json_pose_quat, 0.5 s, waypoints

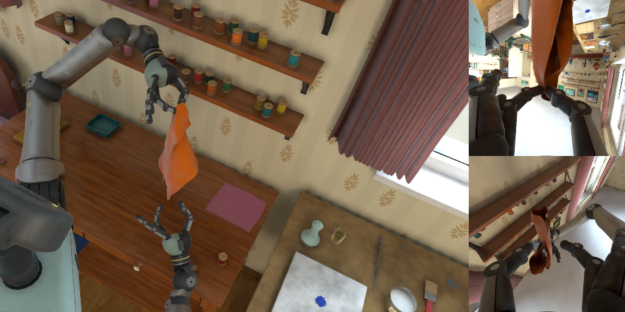R 410 264 1018, -2 81 58, -100 -3 0, 44, tips 0 -32 145, 23 102 129, 0 30 147, -23 103 129. L 433 334 1371, 20 -93 -31, 98 20 0, 0, tips 0 5 144, 23 -78 145, 0 -13 145, -23 -78 145. Camera 225 -409 2016, 33 61 -72, 93 -33 15
{"right": {"position": [0.410, 0.264, 1.018], "rotation": [0.621, -0.327, 0.318, 0.637], "gripper": 0.044, "thumb": [0.000, -0.032, 0.145], "index": [0.023, 0.102, 0.129], "middle": [0.000, 0.030, 0.147], "ring": [-0.023, 0.103, 0.129]}, "left": {"position": [0.433, 0.334, 1.371], "rotation": [0.458, 0.511, 0.627, -0.370], "gripper": 0.000, "thumb": [0.000, 0.005, 0.144], "index": [0.023, -0.078, 0.145], "middle": [0.000, -0.013, 0.145], "ring": [-0.023, -0.078, 0.145]}}

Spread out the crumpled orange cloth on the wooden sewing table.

{"right": {"position": [0.409, 0.291, 1.027], "rotation": [0.627, -0.312, 0.304, 0.645], "middle": [0.000, 0.030, 0.146]}, "left": {"position": [0.433, 0.335, 1.371], "thumb": [0.000, -0.005, 0.139], "middle": [0.000, 0.000, 0.140]}}
